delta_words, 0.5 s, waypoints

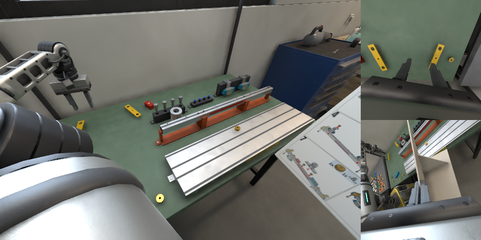R 490 124 101, -56 71 42, 83 49 28, 3. L -406 352 467, -2 100 -3, -94 -3 -35, 48. Base. Head 43 43. Camera 507, 0 68 73, 100 0 0

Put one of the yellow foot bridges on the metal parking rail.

R up 1 tipaway 0 close 3 L left 85 down 106 near 12 cw 3 tipleft 1 B500500500
